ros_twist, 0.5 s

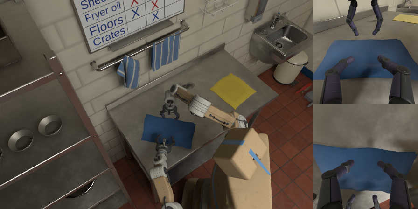R 423 -370 937, -1 0 -100, -100 -1 1, 58, tips 0 -38 146, 0 37 147. L 422 -230 934, 2 -91 -42, -100 -2 0, 58, tips 0 38 146, 0 -37 147. Camera 298 440 2299, 14 -55 -83, -98 -20 -3

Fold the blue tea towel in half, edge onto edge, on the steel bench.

right_twist: {linear: {x: 0.003, y: 0.001, z: -0.019}, angular: {x: 0.00, y: 0.00, z: 0.00}}
right_gripper: {position: 0.058}
right_thumb: {thumb_x: 0.000, thumb_y: 0.000, thumb_z: 0.000}
right_index: {index_x: 0.000, index_y: 0.000, index_z: 0.000}
left_twist: {linear: {x: 0.003, y: 0.002, z: -0.018}, angular: {x: 0.00, y: 0.00, z: -0.02}}
left_gripper: {position: 0.058}
left_thumb: {thumb_x: 0.000, thumb_y: 0.000, thumb_z: 0.000}
left_index: {index_x: 0.000, index_y: 0.000, index_z: 0.000}
